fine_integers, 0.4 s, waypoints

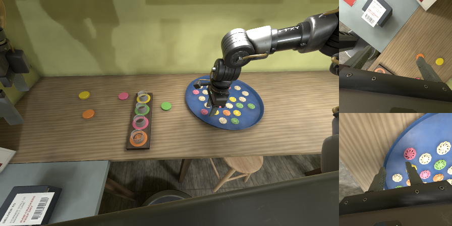R 477 -259 85, 0 0 -100, 99 -13 0, 48. L 383 305 327, -11 27 -96, 93 36 0, 110. Base. Head -9 52. Camera 125 -11 544, 61 -9 -78, -15 -99 0
47701,-25852,8468,-23575,-20709,-42,4791,38317,30505,32708,-16247,-23793,-2424,11000,0,0,0,-1512,9001

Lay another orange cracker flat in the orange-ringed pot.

49479,-35448,6635,-23633,-20713,-14,4791,38328,30518,32720,-16245,-23792,-2431,11000,-1,0,-5,-1509,8995
